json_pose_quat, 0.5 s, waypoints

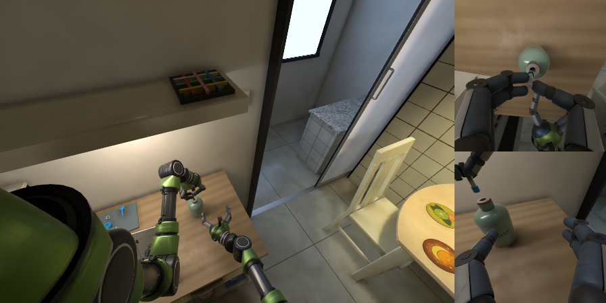R 498 242 107, 79 53 -31, 56 -83 0, 105, tips 0 -62 146, 12 61 147, -12 61 147. L 506 364 174, -2 6 -100, 68 -73 -6, 3, tips 0 10 129, 12 -10 131, -12 -10 130. Base. Camera 110 31 970, 66 25 -71, 36 -93 0
{"right": {"position": [0.498, 0.242, 0.107], "rotation": [0.173, -0.773, -0.238, -0.562], "gripper": 0.105, "thumb": [0.000, -0.062, 0.146], "index": [0.012, 0.061, 0.147], "middle": [-0.012, 0.061, 0.147]}, "left": {"position": [0.506, 0.364, 0.174], "rotation": [0.031, -0.930, -0.367, 0.001], "gripper": 0.003, "thumb": [0.000, 0.010, 0.129], "index": [0.012, -0.010, 0.131], "middle": [-0.012, -0.010, 0.130]}, "base": [0.000, 0.000, 0.000]}

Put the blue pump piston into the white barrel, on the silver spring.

{"right": {"position": [0.498, 0.243, 0.107], "gripper": 0.106}, "left": {"position": [0.506, 0.361, 0.165], "rotation": [0.026, -0.932, -0.362, 0.001], "gripper": 0.002, "index": [0.012, -0.008, 0.130], "middle": [-0.012, -0.009, 0.130]}}
